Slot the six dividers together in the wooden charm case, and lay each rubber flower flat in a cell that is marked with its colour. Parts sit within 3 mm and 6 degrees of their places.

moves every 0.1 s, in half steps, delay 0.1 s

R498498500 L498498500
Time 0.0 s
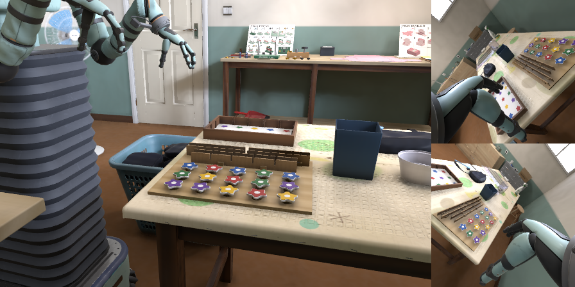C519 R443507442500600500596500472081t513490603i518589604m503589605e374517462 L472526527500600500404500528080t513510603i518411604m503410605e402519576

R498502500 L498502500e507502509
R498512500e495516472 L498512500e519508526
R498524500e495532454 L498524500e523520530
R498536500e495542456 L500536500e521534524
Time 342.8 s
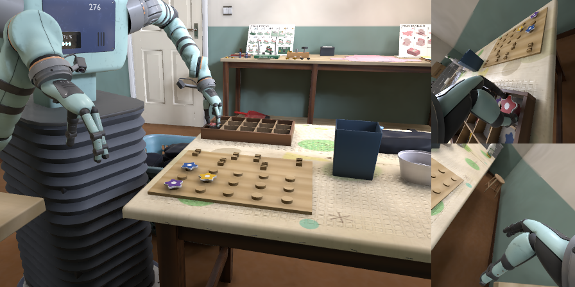C519 R449545390500600500577500436081t513490603i518589604m503589605e383556409 L500575537499600499438501579026t513487605i513435606m506463553e455489607

Lt500501500m500501505
Li500499500m500501506
Lm500501506
Lm500500504
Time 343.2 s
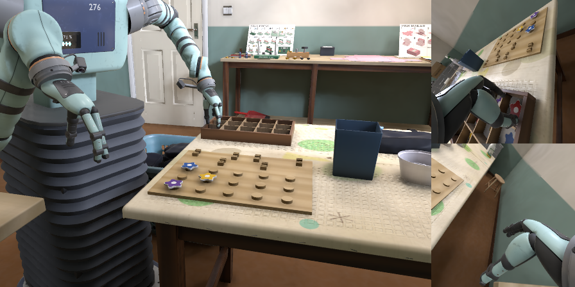C519 R449545390500600500577500436081t513490603i518589604m503589605e383556409 L500575537499600499438501579027t512488605i513433606m506464559e455489607

Lm500499503
hold
hold
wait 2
L498490501
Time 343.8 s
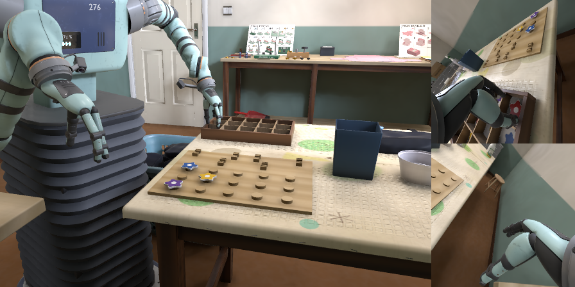C519 R449545390500600500577500436081t513490603i518589604m503589605e383556409 L500575537499600499438501579028t512488605i513433606m506463562e455489607

L499482498
L500478493
L502480487499502498500
L507488473500504500500
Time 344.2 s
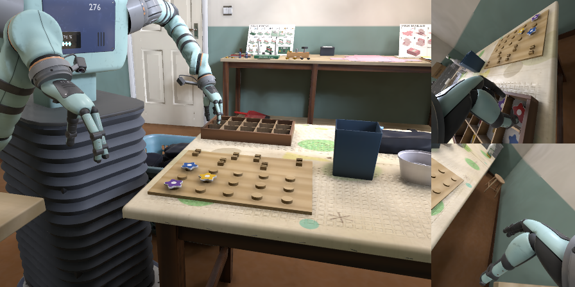C519 R449545390500600500577500436081t513490603i518589604m503589605e383556409 L501571535500600498439501579028t512488605i513433606m506463562e456487607

L513494458500506500500
L517496444500508500500
L521496435500510500500
L520494426499510498500
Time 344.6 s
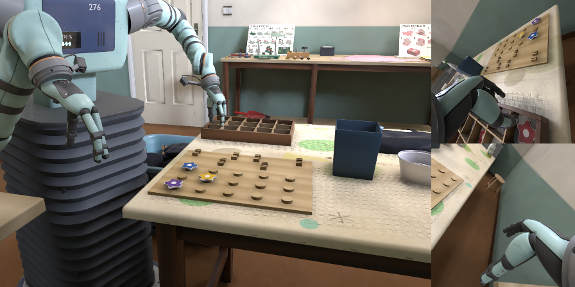C519 R449545390500600500577500436081t513490603i518589604m503589605e383556409 L505571523499600499444501583028t512488605i513433606m506463562e467494604

L519494420499512498500
L517496417500512500500
L516496415500512500500
L513496414500514500500
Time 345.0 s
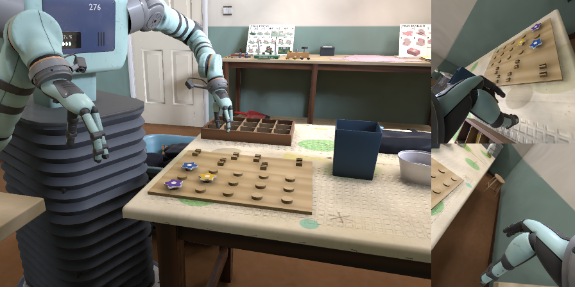C519 R449545390500600500577500436081t513490603i518589604m503589605e383556409 L509571505500600499451501587028t512488605i513433606m506463562e483506595

L510496413500514500500
L506496414498514501500
L499496413498514501500
L491496413499514498500
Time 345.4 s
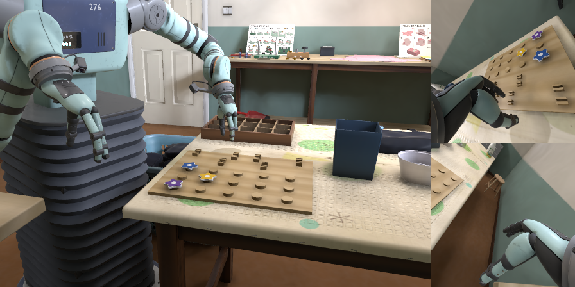C519 R449545390500600500577500436081t513490603i518589604m503589605e383556409 L511571486499600500461500592028t512488605i513433606m506463562e496518581

L488496410499514498500
L482494411498514501500
L478494413500514500500
L474494414500514500500e517546412
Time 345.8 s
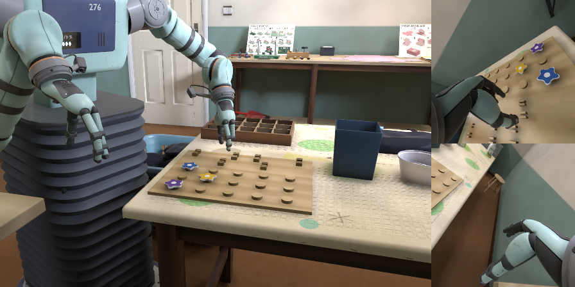C519 R449545390500600500577500436081t513490603i518589604m503589605e383556409 L508571466500600500471500596028t512488605i513433606m506463562e503530562

L470496416500514500500
L468500424498514501500
L469504435497512499500
L474508450499508498500
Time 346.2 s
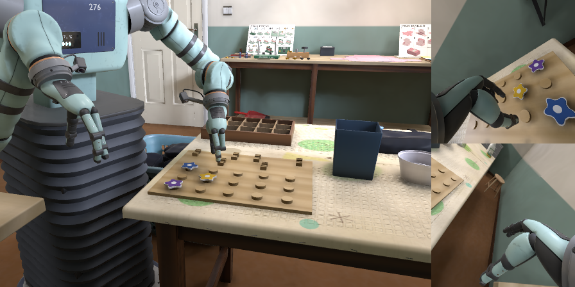C519 R449545389500600500577500436081t513490603i518589604m503589605e382556409 L501572449500600500481500598028t512488605i513433606m506463562e505537545

L480510465500506500500
L488510479
L494506490497502499500
L495500496
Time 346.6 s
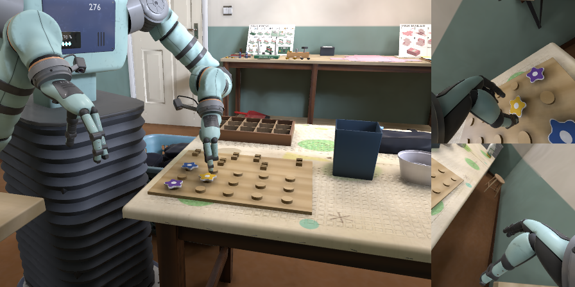C519 R449545389500600500577500436081t513490603i518589604m503589605e382556409 L499574443500600500484500599028t512488605i513433606m506463562e504539539

L497498499500500500500
hold
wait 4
L499498503
hold
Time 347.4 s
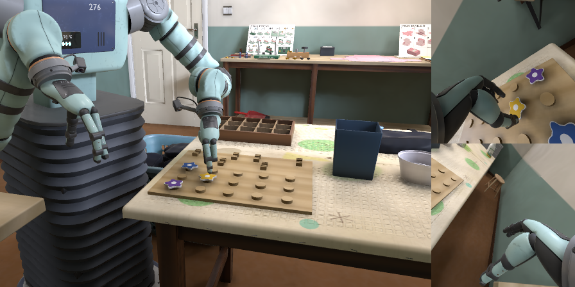C519 R449545389500600500577500436081t513490603i518589604m503589605e382556409 L498574443500600500484500599028t512488605i513433606m506463562e504540539

L499496503
hold
hold
L497502499t500502500i500498500
L496508498500502500500
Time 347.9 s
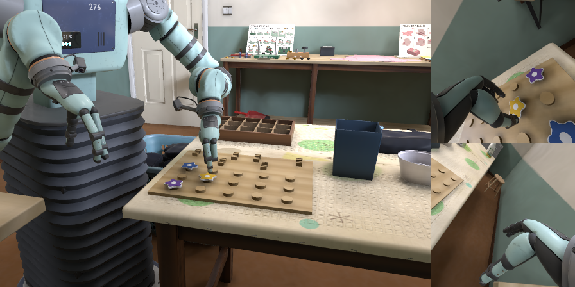C519 R449545389500600500577500436081t513490603i518589604m503589605e382556409 L498574443500600500484500599028t512488605i513433606m506463562e504540539

L496512498
L497514499
L497514502
L498514501
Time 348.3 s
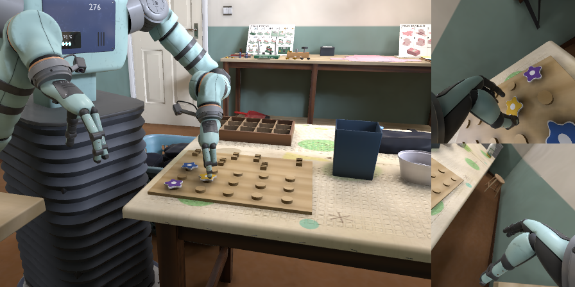C519 R449545389500600500577500436081t513490603i518589604m503589605e382556409 L498578443500600500485500599030t512490605i513431606m506463562e503541539

L498512501
L498510501
hold
hold
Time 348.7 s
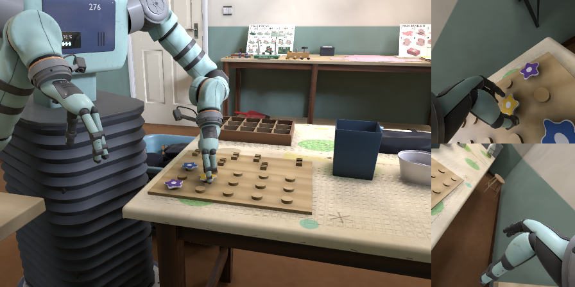C519 R449545389500600500577500436081t513490603i518589604m503589605e382556409 L498581443500600500485500599030t512490605i513431606m506463562e502542539

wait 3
Lt500495500i500505500
hold
Lt500495500i500505500
Lt500496500i500506500
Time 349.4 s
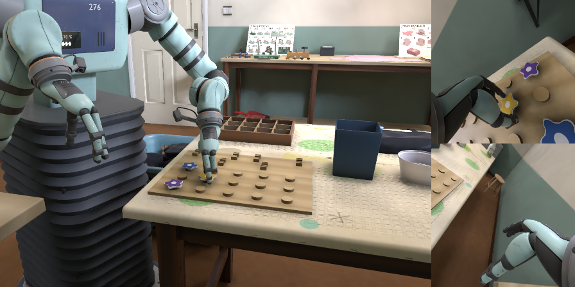C519 R449545389500600500577500436081t513490603i518589604m503589605e382556409 L498581443500600500485500599025t512487605i513435606m506463562e502542540

Lt500498499i500504499
Lt501496499i501505499m500500498
Lm500500497
Lt500494500i500505500
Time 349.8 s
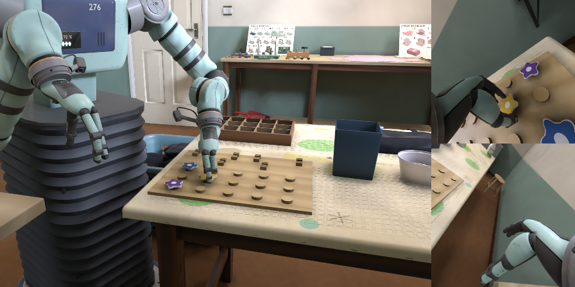C519 R449545389500600500577500436081t513490603i518589604m503589605e382556409 L498581443500600500485500599024t513487604i513437605m506463562e502542540

Lm500500497
hold
Lt500494499i501506499m500500498
L498494501m500500498
L498490501
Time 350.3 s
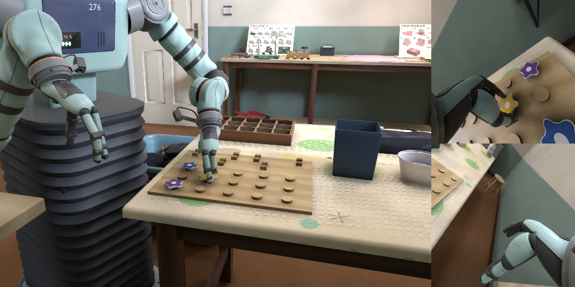C519 R449545389500600500577500436081t513490603i518589604m503589605e382556409 L498581443500600500485500599023t512486605i512437606m506463557e502541540

L499484503
L499476505t501493499m500500499
L500470512i501506499
L504466523500496500500
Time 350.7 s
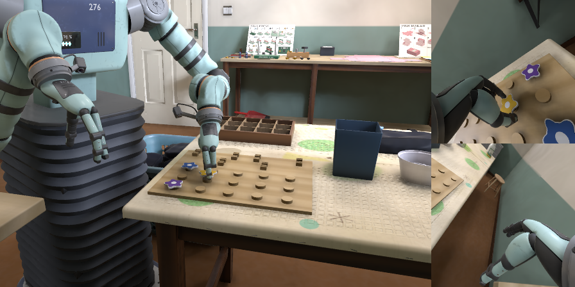C519 R449545389500600500577500436081t513490603i518589604m503589605e382556409 L498577444500600500485500599023t513485604i513437606m506463555e503540540

L506466538501494502500t500493499i500507499
L510472550501494502500m500500499
L512480562500494500500t500492499i500508499
L515490574502492499500i501509499m500499498
